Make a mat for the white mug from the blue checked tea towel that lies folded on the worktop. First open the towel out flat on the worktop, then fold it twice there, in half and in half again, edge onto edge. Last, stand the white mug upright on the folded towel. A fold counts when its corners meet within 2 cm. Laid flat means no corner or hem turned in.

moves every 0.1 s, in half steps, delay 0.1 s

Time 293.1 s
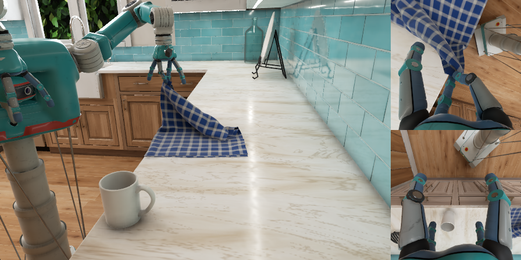C521 R399545400499600500582501558126t500427623i572500623m500572623r428500623e332502376 L472553512500600500451500413000t500501622i575500622m500492629r422500621e438494576

hold
L500498500
L502504493502506499500
L505516484503518497500
L507530472503530497500
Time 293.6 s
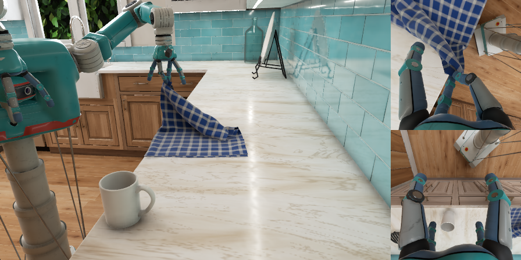C521 R399545400499600500582501558126t500427623i572500623m500572623r428500623e332502376 L472554512500600501449500414000t500501622i575500622m500492629r422500621e439494576

L510542461505540496500
L508552449506548492500
L502560438505556490500
L495562430505560490500
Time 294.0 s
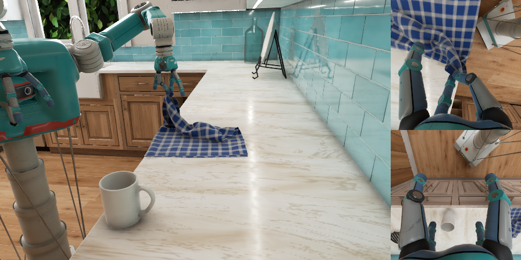C521 R399546400499600500582501558126t500427623i572500623m500572623r428500623e332502376 L474563503505600504427506432000t500501622i575500622m500492629r422500621e450497569

L487560426503558490500
L479556427501556491500
L472550431501550491500
L469542439501544491500
